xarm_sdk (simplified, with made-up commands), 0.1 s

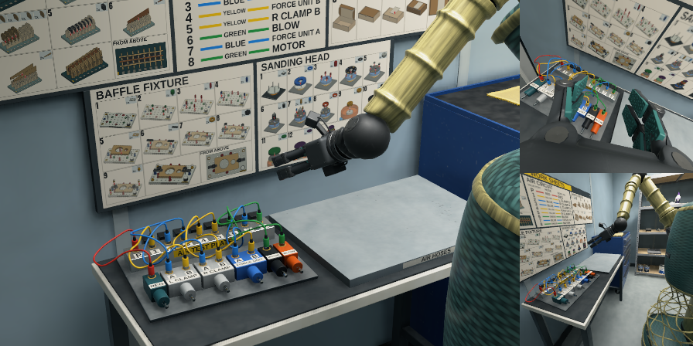R 690 -48 299, 86 1 -50, 2 -100 0, 70. Base. Camera -415 922 931, 72 -57 -41, -63 -78 -2
arm.set_servo_cartesian([689.5, -48.0, 299.2, 179.6, -59.7, 1.2])
arm.set_gripper_position(533)
base.move(0.0, 0.0, 0.0)

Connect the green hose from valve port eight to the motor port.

finish()
